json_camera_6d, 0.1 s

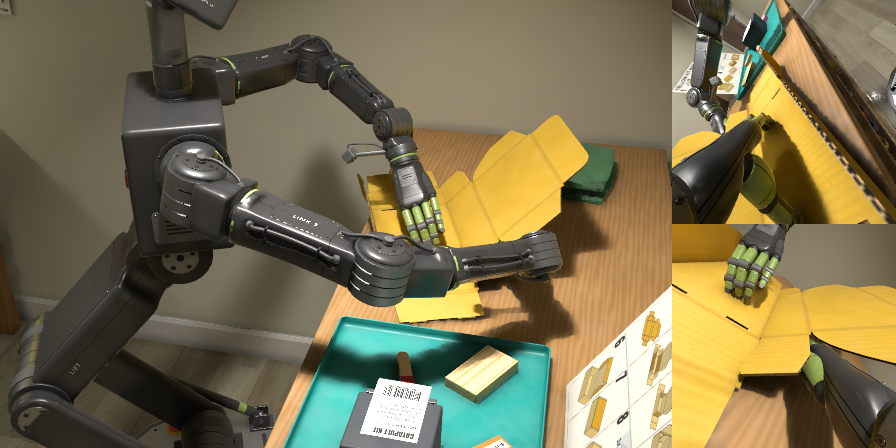R 324 122 1599, 3 74 67, 5 -67 74, 29, tips 53 105 74, 27 143 96, 4 153 102, -18 145 97, -40 124 84. L 168 15 1735, 33 81 49, -4 -50 86, 96, tips 15 37 106, 20 -131 106, 2 -131 109, -13 -130 105, -30 -124 85. Base. Camera 1732, -2 -86 -50
{"right": {"position": [0.324, 0.122, 1.599], "rotation": [-0.998, -0.012, 0.053, 0.048, -0.673, 0.739], "gripper": 0.029, "thumb": [0.053, 0.105, 0.074], "index": [0.027, 0.143, 0.096], "middle": [0.004, 0.153, 0.102], "ring": [-0.018, 0.145, 0.097], "little": [-0.040, 0.124, 0.084]}, "left": {"position": [0.168, 0.015, 1.735], "rotation": [-0.944, 0.303, 0.131, -0.042, -0.504, 0.863], "gripper": 0.096, "thumb": [0.015, 0.037, 0.106], "index": [0.020, -0.131, 0.106], "middle": [0.002, -0.131, 0.109], "ring": [-0.013, -0.130, 0.105], "little": [-0.030, -0.124, 0.085]}, "base": [0.000, 0.000, 0.000]}

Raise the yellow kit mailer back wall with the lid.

{"right": {"position": [0.323, 0.122, 1.599], "rotation": [-0.999, -0.009, 0.049, 0.042, -0.674, 0.738], "gripper": 0.029, "thumb": [0.059, 0.104, 0.072], "index": [0.027, 0.143, 0.097], "middle": [0.004, 0.153, 0.102], "ring": [-0.018, 0.145, 0.098], "little": [-0.040, 0.125, 0.084]}, "left": {"position": [0.170, 0.020, 1.741], "rotation": [-0.946, 0.300, 0.127, -0.056, -0.533, 0.844], "gripper": 0.096, "thumb": [0.015, 0.035, 0.106], "index": [0.020, -0.124, 0.111], "middle": [0.002, -0.127, 0.111], "ring": [-0.013, -0.130, 0.105], "little": [-0.030, -0.125, 0.083]}, "base": [0.000, 0.000, 0.000]}
